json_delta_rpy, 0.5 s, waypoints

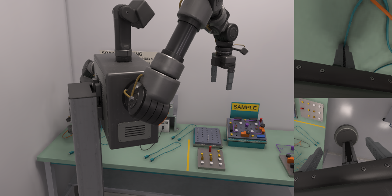R 457 -29 558, 0 0 -100, 0 -100 0, 110. L -128 672 14, 0 0 -100, 93 37 0, 2. Base. Camera -158 -1003 883, 27 90 -33, 96 -29 0

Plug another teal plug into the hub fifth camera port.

{"right": {"position": {"x": -0.1, "y": 0.3, "z": 0.0}}, "left": {"position": {"x": -0.2, "y": 0.8, "z": 7.1}, "rotation": {"roll": -0.2, "pitch": -0.4, "yaw": -0.5}, "grip": 0.17}, "base": {"forward": -0.2, "left": 0.0, "turn_left": 0.0}}
